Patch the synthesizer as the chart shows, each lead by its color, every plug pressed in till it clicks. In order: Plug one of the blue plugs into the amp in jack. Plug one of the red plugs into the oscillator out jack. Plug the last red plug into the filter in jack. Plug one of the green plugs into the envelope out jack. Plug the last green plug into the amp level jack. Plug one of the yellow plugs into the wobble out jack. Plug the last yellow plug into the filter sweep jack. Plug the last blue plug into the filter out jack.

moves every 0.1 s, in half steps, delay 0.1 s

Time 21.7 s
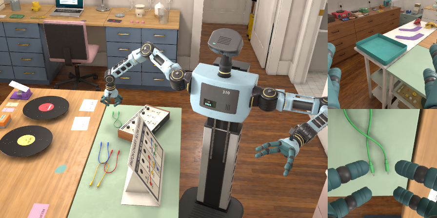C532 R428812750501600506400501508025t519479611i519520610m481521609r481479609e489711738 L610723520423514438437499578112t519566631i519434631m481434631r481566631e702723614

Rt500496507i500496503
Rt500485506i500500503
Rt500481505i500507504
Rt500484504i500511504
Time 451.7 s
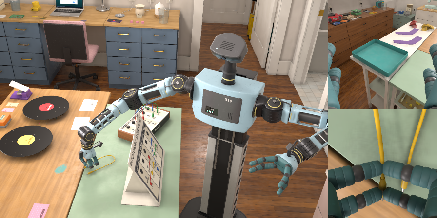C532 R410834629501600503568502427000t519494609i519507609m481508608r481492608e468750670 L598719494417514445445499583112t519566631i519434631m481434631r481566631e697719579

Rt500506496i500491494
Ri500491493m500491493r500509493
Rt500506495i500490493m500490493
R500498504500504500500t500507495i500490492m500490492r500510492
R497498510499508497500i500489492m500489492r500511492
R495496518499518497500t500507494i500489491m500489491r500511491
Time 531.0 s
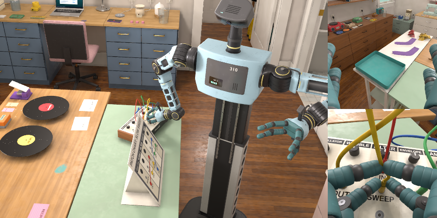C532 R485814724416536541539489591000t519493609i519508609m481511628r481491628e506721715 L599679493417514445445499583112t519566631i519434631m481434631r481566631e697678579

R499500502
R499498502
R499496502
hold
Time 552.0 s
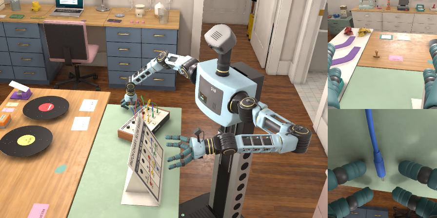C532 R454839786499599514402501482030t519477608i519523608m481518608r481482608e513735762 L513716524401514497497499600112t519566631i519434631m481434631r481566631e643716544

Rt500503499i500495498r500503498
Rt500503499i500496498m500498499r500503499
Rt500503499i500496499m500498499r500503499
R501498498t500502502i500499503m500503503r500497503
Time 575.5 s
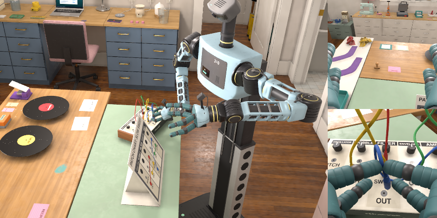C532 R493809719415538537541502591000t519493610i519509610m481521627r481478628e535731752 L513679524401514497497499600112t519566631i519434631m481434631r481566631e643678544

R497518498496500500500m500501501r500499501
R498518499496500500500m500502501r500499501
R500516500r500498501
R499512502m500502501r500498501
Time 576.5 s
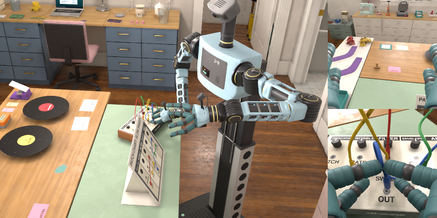C532 R492812719415539536541504591000t519493610i519509610m481525630r481473631e536732750 L513679524401514497497499600112t519566631i519434631m481434631r481566631e643678544

R502500501
R500502500m500502501
R501502498
R501504498
R501506498
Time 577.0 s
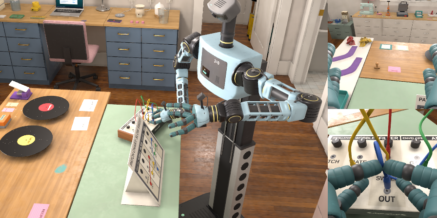C532 R493813718415539536541504591000t519493610i519509610m481527631r481473631e536733750 L513679524401514497497499600112t519566631i519434631m481434631r481566631e643678544

R502508501
R501510503
R501510503
R500510500
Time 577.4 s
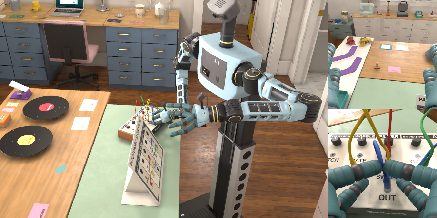C532 R493814719415539536541504591000t519493610i519509610m481527631r481473631e536733749 L513679524401514497497499600112t519566631i519434631m481434631r481566631e643678544

hold
hold
hold
R501500503
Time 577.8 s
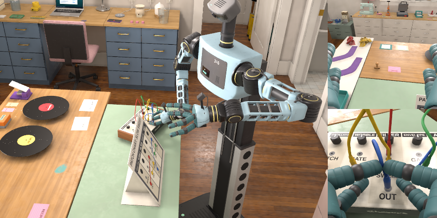C532 R493815718415539536541504591000t519493610i519509610m481527631r481473631e537734749 L513679524401514497497499600112t519566631i519434631m481434631r481566631e643678544

hold
hold
hold
R501502503
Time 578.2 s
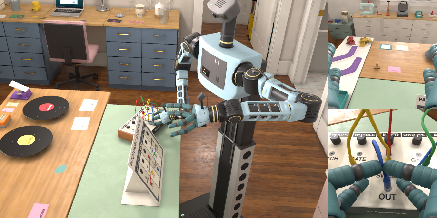C532 R493815718415539536541504591000t519493610i519509610m481527631r481473631e536734749 L513679524401514497497499600112t519566631i519434631m481434631r481566631e643678544

R501504503503500499500
R501506503506500497500
R501506503509500496500
R501504503511502492500
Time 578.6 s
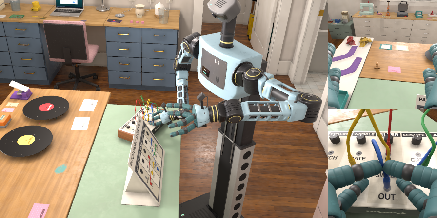C532 R493815718416539537541502591000t519493610i519509610m481527631r481473631e537734748 L513679524401514497497499600112t519566631i519434631m481434631r481566631e643678544

R502502505513502493500
R502502505514502492500
R502502505513500493500
R502502505510500494500
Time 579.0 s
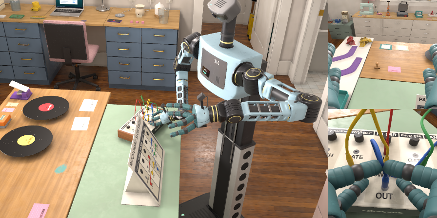C532 R493815719417539540541494591000t519493610i519509610m481527631r481473631e536735748 L513679524401514497497499600112t519566631i519434631m481434631r481566631e643678544

R502502505507500495500
hold
hold
hold
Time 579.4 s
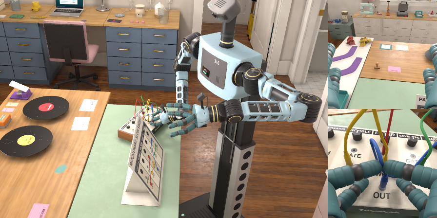C532 R493815719418540542541490591000t519493610i519508610m481527631r481473631e536735747 L513679524401514497497499600112t519566631i519434631m481434631r481566631e643678544

hold
Rm500495501r500505501
Rm500489497r500511497
Rm500488497r500512497
Rm500489497r500511497
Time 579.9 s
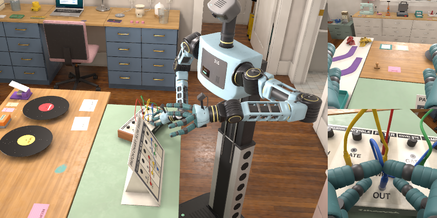C532 R493815719418540542541490591000t519493610i519508610m481518629r481482629e536735747 L513679524401514497497499600112t519566631i519434631m481434631r481566631e643678544

Rm500491498r500509498
Rm500492498r500508498
Rm500492498r500508498
Rm500492498r500508498
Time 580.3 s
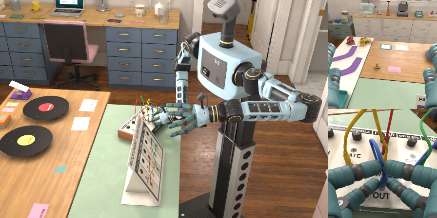C532 R493815719418540542541490591000t519493610i519508610m481512628r481490628e536735747 L514679524401514497497499600112t519566631i519434631m481434631r481566631e643678544

hold
Rm500492497
Rr500507497
hold
hold
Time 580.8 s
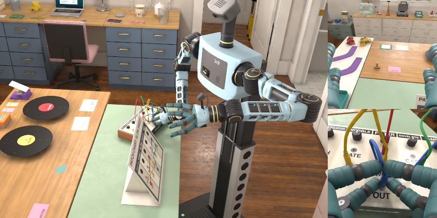C532 R493815719418540542541490591000t519493610i519508610m481512629r481491628e536735747 L514679524401514497497499600112t519566631i519434631m481434631r481566631e643678544

hold
R501506503
R501508503
R498510503
R498512503
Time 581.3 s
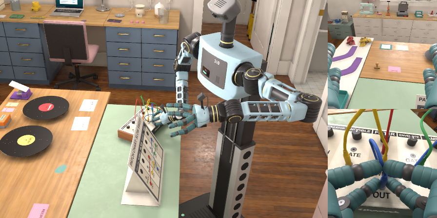C532 R493816719418540542541490591000t519493610i519508610m481512629r481491628e536735747 L513679524401514497497499600112t519566631i519434631m481434631r481566631e643678544

R498512503
R499514502
R499512502500500500500
R499512502
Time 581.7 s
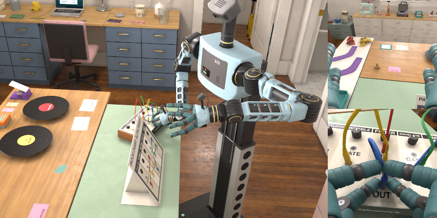C532 R493817719418539542541490591000t519493610i519508610m481512629r481491628e537736746 L514679524401514497497499600112t519566631i519434631m481434631r481566631e643678544

hold
hold
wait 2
R500506504
hold
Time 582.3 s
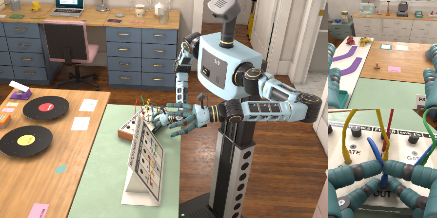C532 R493818719418539542541490590000t519493610i519508610m481512629r481491628e537736746 L514679524401514497497499600112t519566631i519434631m481434631r481566631e643678544

R500508504
hold
hold
hold
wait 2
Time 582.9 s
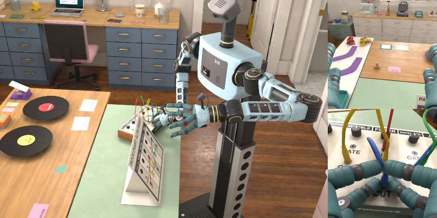C532 R493818719418539542541490591000t519493610i519508610m481512629r481491628e537736746 L514679524401514497497499600112t519566631i519434631m481434631r481566631e643678544

R498504503
R498502503
R500498504
R500496504
hold
R501496503
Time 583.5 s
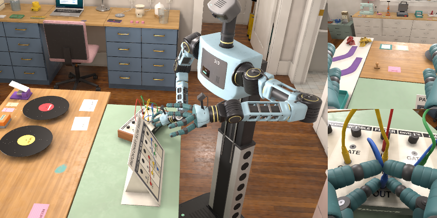C532 R493818719418540542541490591000t519493610i519508610m481512629r481491628e537736746 L513679524401514497497499600112t519566631i519434631m481434631r481566631e643678544

hold
hold
hold
R499498502t500493498i500507499m500501490r500498491
Rt500474502i500525502m500519480r500477481
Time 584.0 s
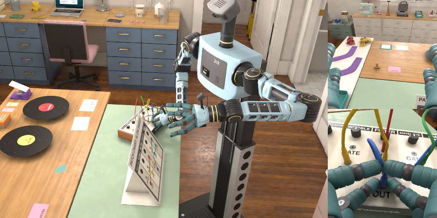C532 R493818720418540542541490591001t519491610i519509609m481512627r481489627e537736746 L513679524401514497497499600112t519566631i519434631m481434631r481566631e643678544

Rt500472501i500528502m500522478r500477479
Rt500485502i500517502m500516487r500484487
Rt500499501i500503501m500504498r500496498
Ri500501500m500504503r500497502
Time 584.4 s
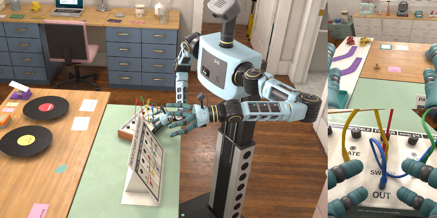C532 R493817719418540542541490591040t519472612i519528612m481525609r481475609e537736746 L513679524401514497497499600112t519566631i519434631m481434631r481566631e643678544

R502500501r500497503
R510498499m500502502
R517494494
R530490487
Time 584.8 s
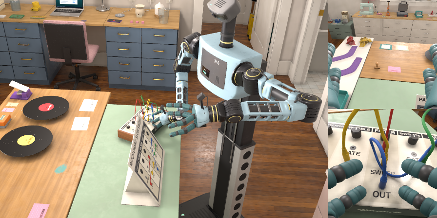C532 R494817719418540542541490591040t519472613i519528612m481528612r481472612e537736746 L513679524401514497497499600112t519566631i519434631m481434631r481566631e643678544

R540486481
R548484476
R550482475
R550478475497502501500
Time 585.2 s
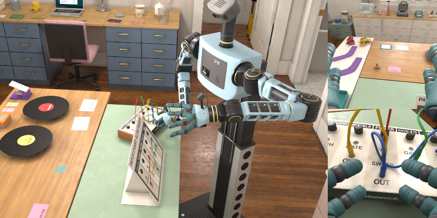C532 R500815716418540542541490591040t519472613i519528612m481528612r481472612e539737746 L513679524401514497497499600112t519566631i519434631m481434631r481566631e643678544

R548472476495504502500
R547470478492504502500
R544468479492504502500
R544468479492504502500
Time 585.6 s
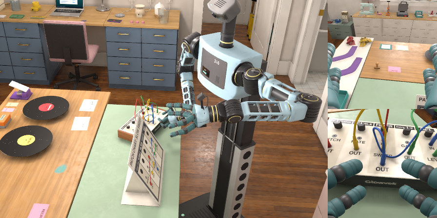C532 R508810711419541542543494590040t519472613i519528612m481528612r481472612e542737746 L513679524401514497497499600112t519566631i519434631m481434631r481566631e643678544

R544468479493504501500
R544466479493504501500e536500502
R544464479493506501500e546498503
R541462479492506502500e555496503
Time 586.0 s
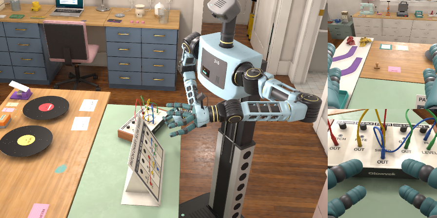C532 R514805708420543542545497589040t519472613i519528612m481528612r481472612e546736747 L513679524401514497497499600112t519566631i519434631m481434631r481566631e643678544

R540460481492504502500e555494503
R535464483494504503500
R527472488e540494502
R517482494
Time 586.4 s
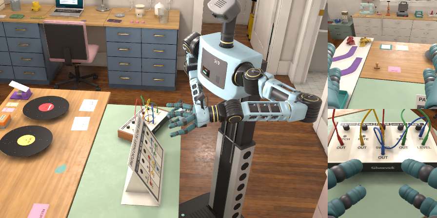C532 R520800705420544542547501588040t519472613i519528612m481528612r481472612e553735748 L514679524401514497497499600112t519566631i519434631m481434631r481566631e643678544

hold
hold
hold
hold
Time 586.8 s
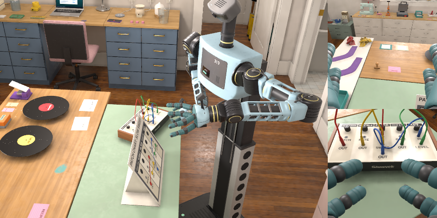C532 R521799705420543542547501588040t519472613i519528612m481528612r481472612e556735747 L514679524401514497497499600112t519566631i519434631m481434631r481566631e643678544

hold
hold
hold
hold
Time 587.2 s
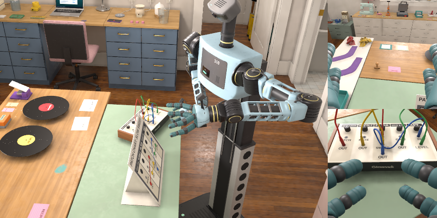C532 R521799705420543542547501588040t519472613i519528612m481528612r481472612e556735747 L514679524401514497497499600112t519566631i519434631m481434631r481566631e643678544

hold
hold
hold
hold
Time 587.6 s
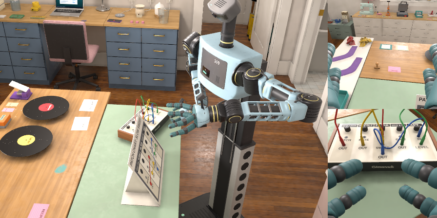C532 R521799705420543542547501588040t519472613i519528612m481528612r481472612e556735747 L514679524401514497497499600112t519566631i519434631m481434631r481566631e643678544

done
